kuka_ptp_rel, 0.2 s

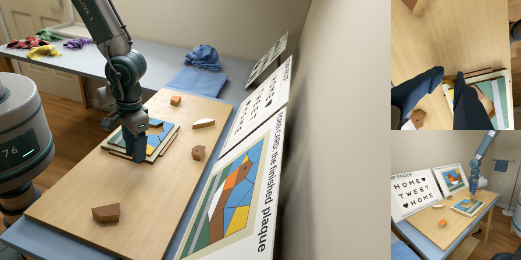R joints -22 35 117 0 27 -50, 473 181 76, 0 0 -100, -95 30 0, 26. Torso joints 255. Camera 887 -199 554, -41 71 -58, 83 55 9

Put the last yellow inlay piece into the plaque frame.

PTP_REL {A1 -0.79, A2 0.12, A3 -0.27, A4 -0.03, A5 0.16, A6 -3.19}
GRIP(23.9)
